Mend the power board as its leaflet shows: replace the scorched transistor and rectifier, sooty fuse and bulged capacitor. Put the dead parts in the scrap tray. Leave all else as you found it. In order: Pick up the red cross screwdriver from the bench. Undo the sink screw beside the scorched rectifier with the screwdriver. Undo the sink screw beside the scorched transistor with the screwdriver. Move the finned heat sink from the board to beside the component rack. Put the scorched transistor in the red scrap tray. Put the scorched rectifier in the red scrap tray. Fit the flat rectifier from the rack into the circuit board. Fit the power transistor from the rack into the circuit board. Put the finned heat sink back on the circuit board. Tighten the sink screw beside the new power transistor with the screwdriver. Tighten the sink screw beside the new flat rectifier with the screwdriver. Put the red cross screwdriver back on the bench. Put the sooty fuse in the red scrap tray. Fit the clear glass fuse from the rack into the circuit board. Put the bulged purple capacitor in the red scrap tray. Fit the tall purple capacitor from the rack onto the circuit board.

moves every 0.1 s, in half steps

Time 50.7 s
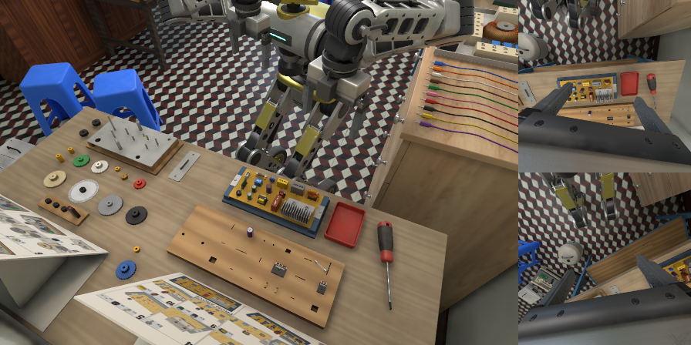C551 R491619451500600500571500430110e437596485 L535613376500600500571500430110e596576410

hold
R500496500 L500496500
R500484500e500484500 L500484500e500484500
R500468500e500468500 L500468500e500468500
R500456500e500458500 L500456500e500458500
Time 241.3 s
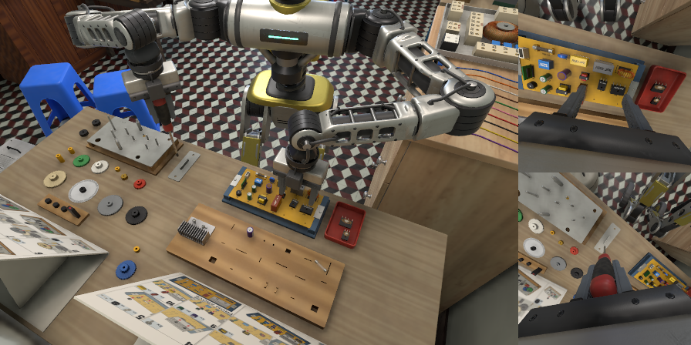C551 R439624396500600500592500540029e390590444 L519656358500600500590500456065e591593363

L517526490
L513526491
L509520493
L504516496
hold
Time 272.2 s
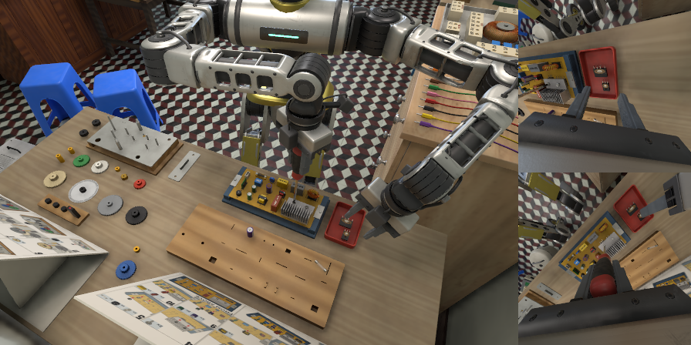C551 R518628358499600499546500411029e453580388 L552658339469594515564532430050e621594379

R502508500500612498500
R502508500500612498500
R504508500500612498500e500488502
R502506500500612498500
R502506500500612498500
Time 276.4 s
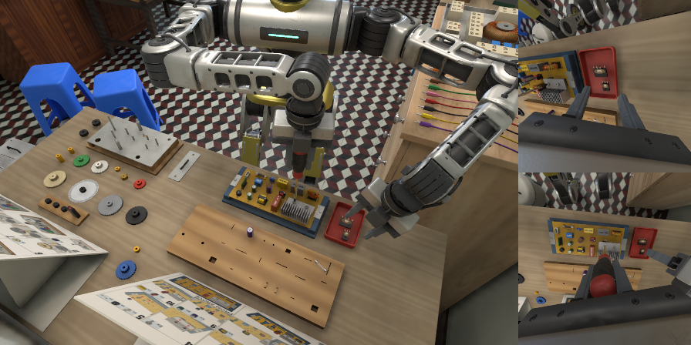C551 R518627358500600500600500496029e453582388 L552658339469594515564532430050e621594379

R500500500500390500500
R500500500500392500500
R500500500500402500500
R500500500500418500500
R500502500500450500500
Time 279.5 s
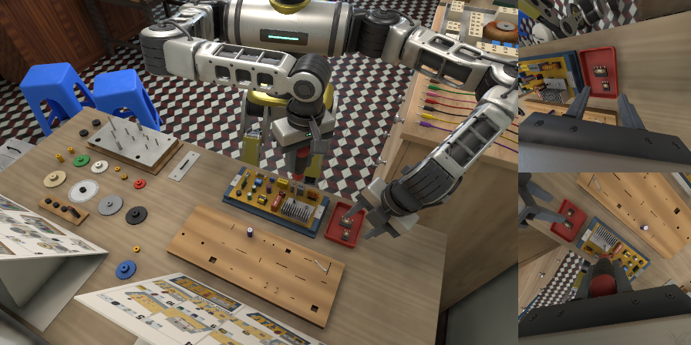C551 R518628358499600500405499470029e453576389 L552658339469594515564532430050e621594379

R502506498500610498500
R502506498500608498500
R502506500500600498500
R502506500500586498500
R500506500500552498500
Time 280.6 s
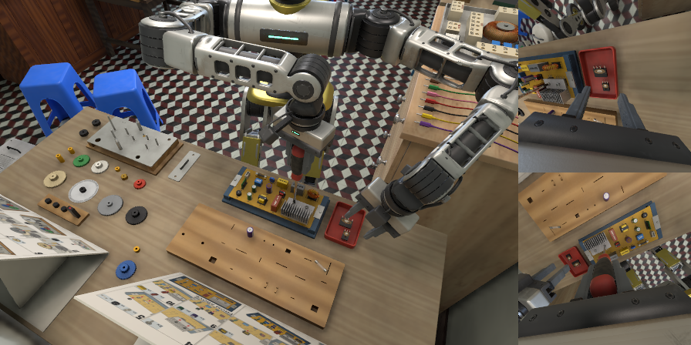C551 R518628358499600500423500564029e454573390 L552658339469594515564532430050e621594379

R502494498
R502492498500496498500
R500494500500466498500
R500498500500434500500
R500500500500410500500
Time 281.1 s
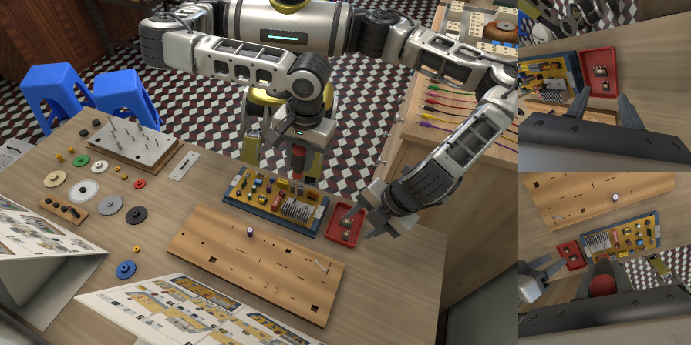C551 R518627358500600500410500543029e453573390 L552658339469594515564532430050e621594379

R500500500500398500500
R500500500500392500500
R500500500500390500500
R500500500500390500500
R500498500500392500500
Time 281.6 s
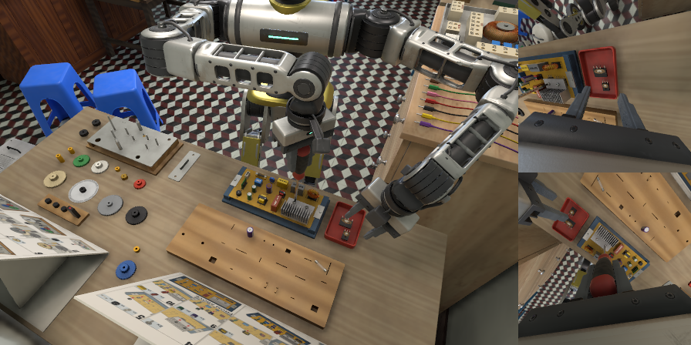C551 R518627358500600500415500448029e453577389 L552658339469594515564532430050e621594379

R500500502500392500500
R500500502500390500500
R498500500500390500500
R498500500500390500500
R498500500500390500500
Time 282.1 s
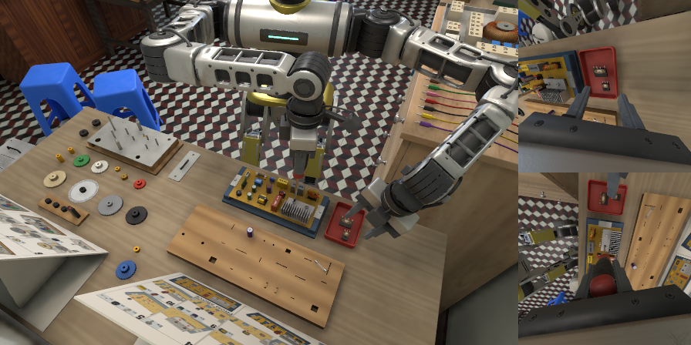C551 R518627358500600500500500400029e453580389 L552658339469594515564532430050e621594379

R500500500500392500500
R500500500500392500500
R500500500500390500500
R500500500500390500500
R500500500502390500500
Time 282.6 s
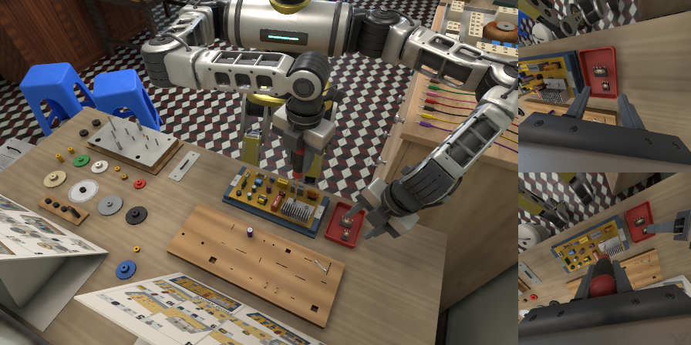C551 R518627358500600500585500448029e453582388 L552658339469594515564532430050e621594379

R500500500500390500500
R500500500500390500500
R500500500500392500500
R500498500500394500500
R500498500500402500500
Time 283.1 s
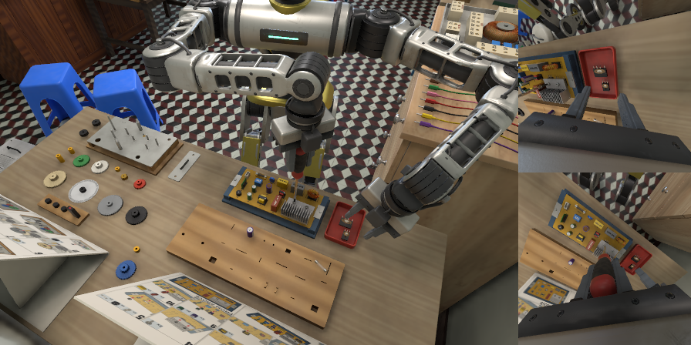C551 R518627358500600500589500545029e453584388 L552658339469594515564532430050e621594379

R500500500500416500500
R500504498500450500500
R500508498
R500510500
R502508500500500500500
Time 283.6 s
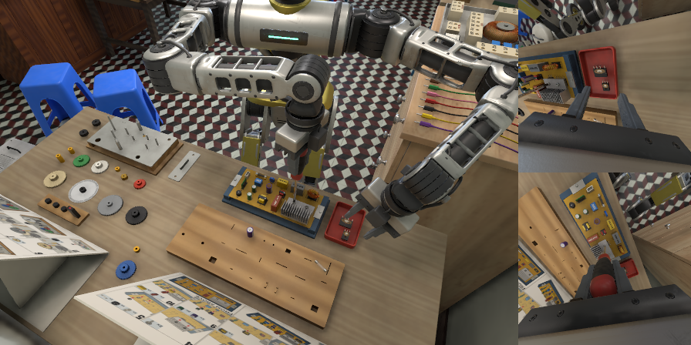C551 R518628358500600500565500576029e453585388 L552658339469594515564532430050e621594379

hold
hold
hold
R500506500500534498500
R500506500500570498500
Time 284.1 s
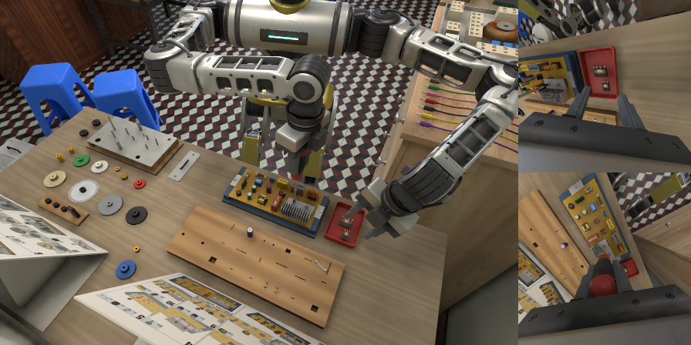C551 R518628358500600500571500570029e453585388 L552658339469594515564532430050e621594379

R500506500500594500500
R500506500500606500500
R500506500500610500500
R500506500500610498500
R500506502500612498500
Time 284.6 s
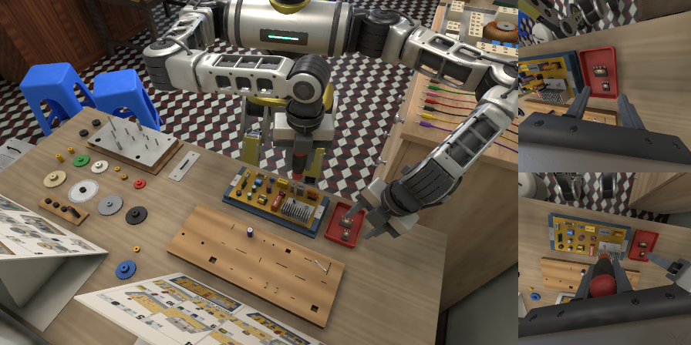C551 R518628358500600500599500483029e453583388 L552658339469594515564532430050e621594379

R500506502500612500500
R502506502500612500500
R502506500500612498500
R502506500500610498500
R502506500500610498500
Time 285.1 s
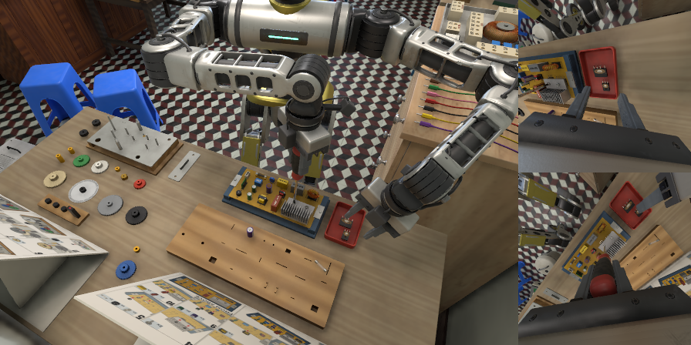C551 R518628358500600500537500407029e453582388 L552658339469594515564532430050e621594379

R502506500500612498500
R502506500500612498500
R504506500500612498500
R504506500500612498500
R504506500500612498500
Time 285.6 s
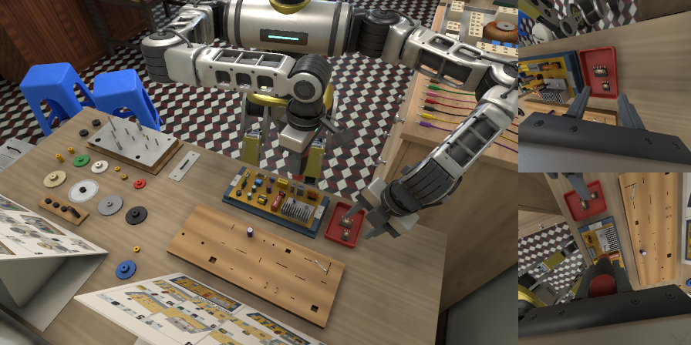C551 R518628358499600500439499420029e453579389 L552658339469594515564532430050e621594379

R502506500500610498500
R502506500500610498500
R502506500500612498500
R502506500500612498500
R502504500500610498500
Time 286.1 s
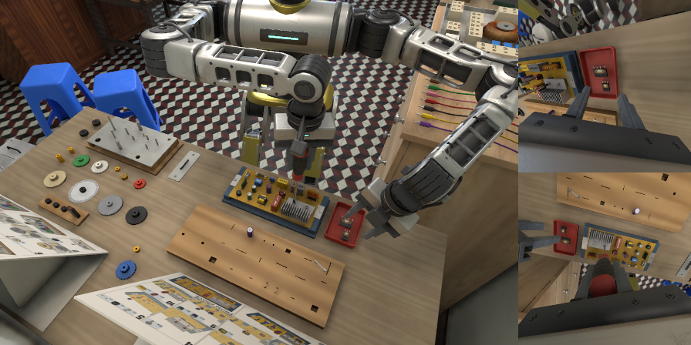C551 R518628358499600500401499510029e453577389 L552658339469594515564532430050e621594379

R502504498500600498500
R502504498500584498500
R502504500500550498500
R502504500500520498500
hold
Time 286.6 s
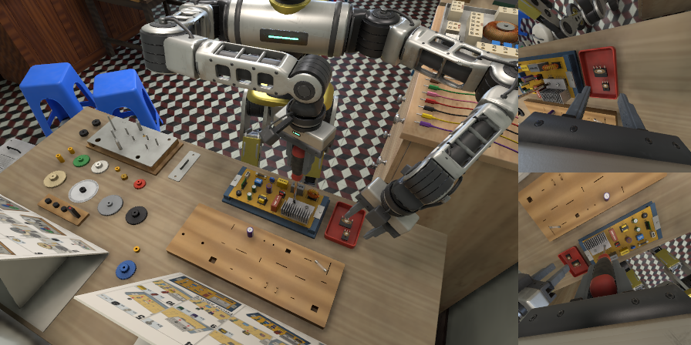C551 R518628358499600500423499564029e454575390 L552658339469594515564532430050e621594379

hold
R502500500
R500496500
R500492500
R502492500498494498500
R500496500498466500500
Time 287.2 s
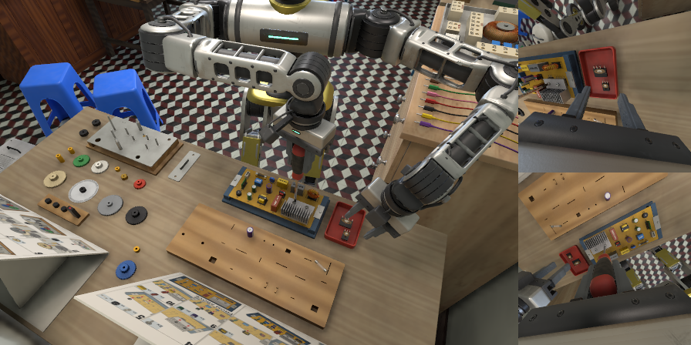C551 R518627358500600499421501561029e453575390 L552658339469594515564532430050e621594379

R500498500500434500500
R500500502502410500500
R500500502500398500500
R500500500498392500500
R500500500500390500500
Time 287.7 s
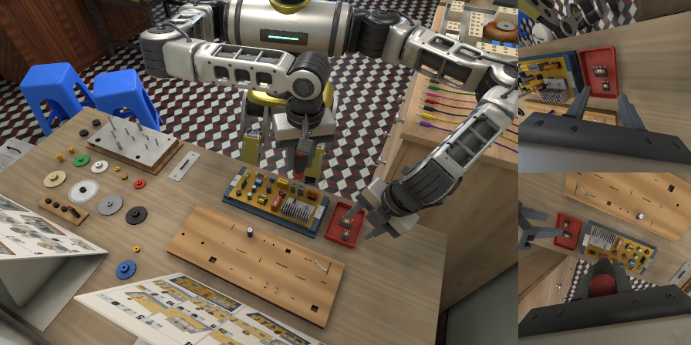C551 R518627358500600500403500476029e453577389 L552658339469594515564532430050e621594379

R500500500500390500500
R500500500500390500500
R500500500500392500500
R500500500500392500500
R500500500500390500500
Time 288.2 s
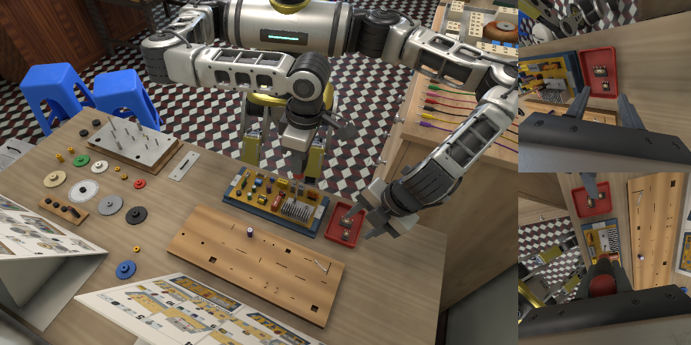C551 R518627358500600500460500408029e453580388 L552658339469594515564532430050e621594379

R500500500500390500500
R500500500500390500500
R498500500500390500500
R498500500500390500500
R500500500500392500500
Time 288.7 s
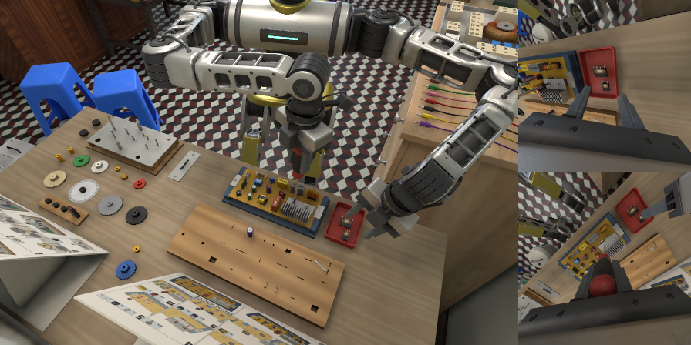C551 R518627358500600500566500425029e453582388 L552658339469594515564532430050e621594379

R500498500500392500500
R500498500500390500500
R500500500500390500500
R500500500500390500500
R500498500500390500500
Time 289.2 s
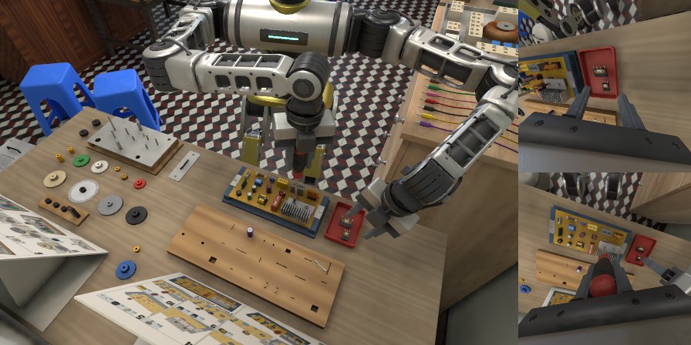C551 R518627358500600500600500507029e453584388 L552658339469594515564532430050e621594379

R500498500500392500500
R500500500500402500500
R500500500500418500500
R500504500500452500500
R500508500
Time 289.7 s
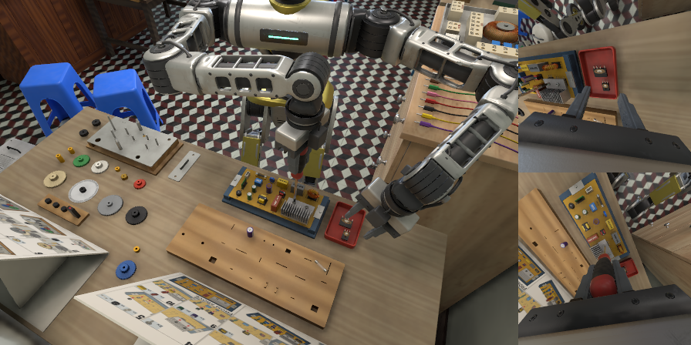C551 R518627358500600500565500576029e453585388 L552658339469594515564532430050e621594379

R502510500500498500500
R502508500
hold
hold
R502506500500534498500
R500506500500570498500
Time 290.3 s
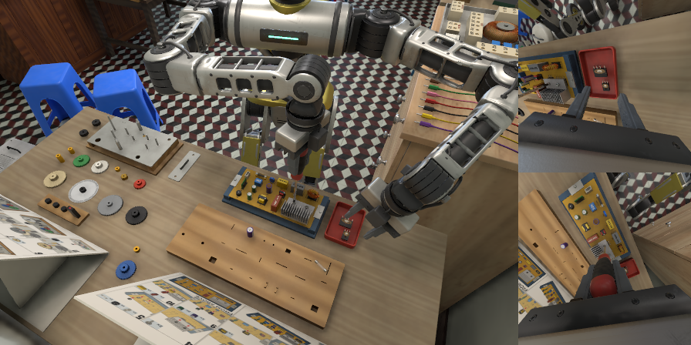C551 R518628358499600500572501570029e454585388 L552658339469594515564532430050e621594379

R500506500500592498500
R500506500500604498500
R502504500500610498500
R502504500500612498500
R502504500500612498500
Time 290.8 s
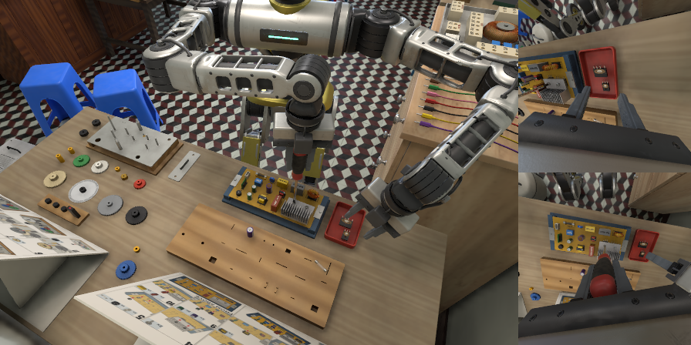C551 R518628358499600500599501483029e453584388 L552658339469594515564532430050e621594379

R502504500500612498500
R502504500500612498500
R502504500500612498500
R502504500500610498500
R502504500500610498500
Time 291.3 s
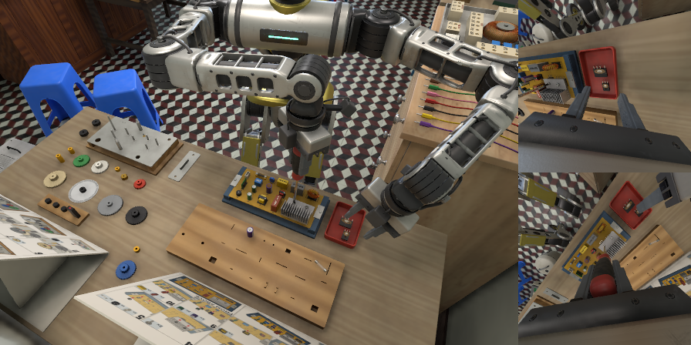C551 R518628358499600500546500411029e453582388 L552658339469594515564532430050e621594379

R502504500500612498500
R502504502500612498500
R502504502500612498500
R502506500500612498500
R502506500500612498500
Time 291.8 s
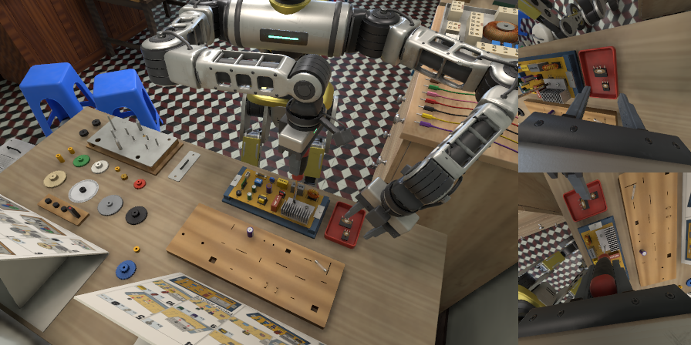C551 R518628358499600500439499420029e453580388 L552658339469594515564532430050e621594379

R502506500500610498500
R502506500500610498500
R502506498500612498500
R502506498500612498500
R502506498500610498500
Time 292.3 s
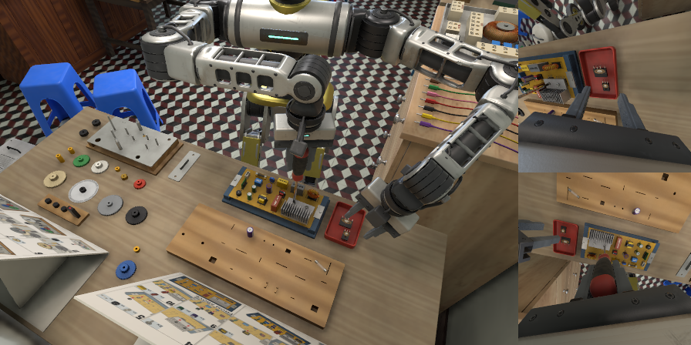C551 R518628358499600500401499510029e453578389 L552658339469594515564532430050e621594379

R502506500500600498500
R502506498500584498500
R502504498500550498500
R502504500500520498500
hold
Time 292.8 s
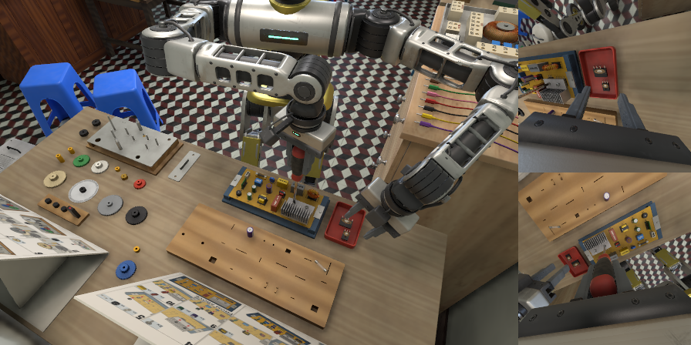C551 R518628358499600500423499564029e454576389 L552658339469594515564532430050e621594379

hold
R502500498
R502496498
R502494500
R502490500498494498500
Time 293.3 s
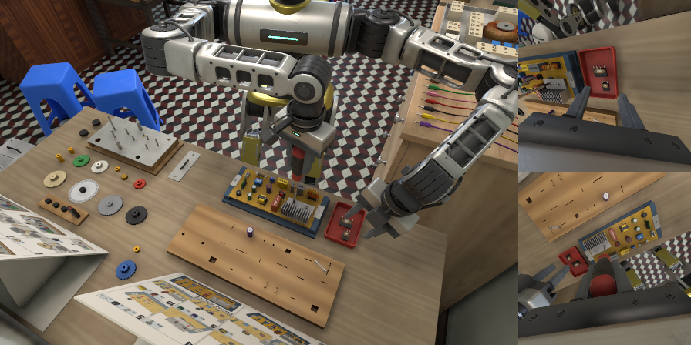C551 R518628358499600501424499565029e454576389 L552658339469594515564532430050e621594379

R502494500498466498500
R500498500500434500500
R498500502500410500500
R500500502500398500500
R500500502500392500500
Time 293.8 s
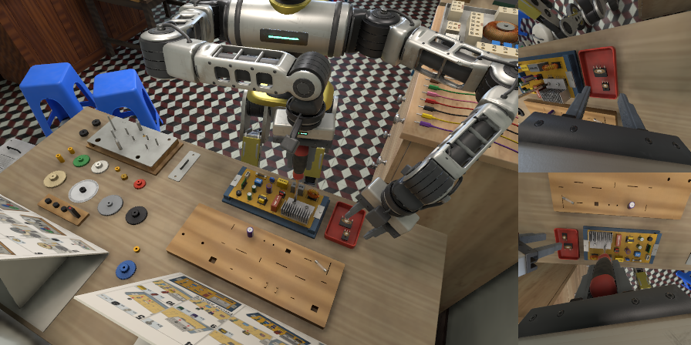C551 R518627358500600500400500507029e453578389 L552658339469594515564532430050e621594379

R500500500500390500500
R500500500500390500500
R498500500500392500500
R500498500500392500500
R500498500500390500500
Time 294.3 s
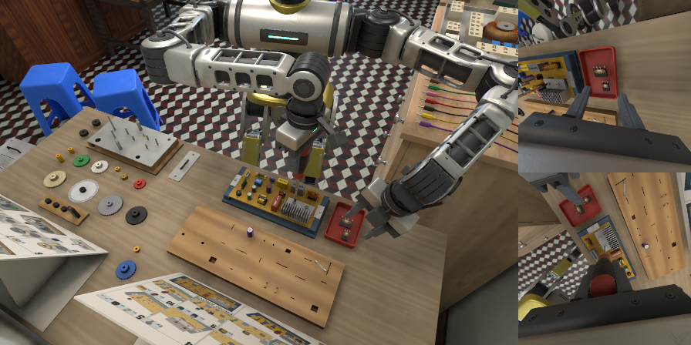C551 R518627358500600500434500425029e453580388 L552658339469594515564532430050e621594379

R500500502500390500500
R500500502500390500500
R498500500500390500500
R498500498500390500500
R498500498500392500500
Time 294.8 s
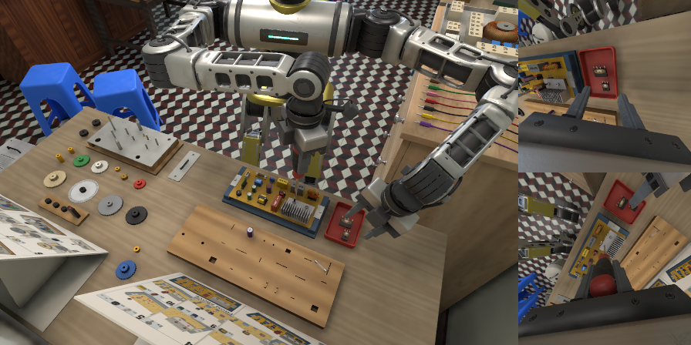C551 R518627358500600500540500408029e453582388 L552658339469594515564532430050e621594379

R500500498500392500500
R500500500500390500500
R500500500500390500500
R500500500500390500500
R500500500500390500500
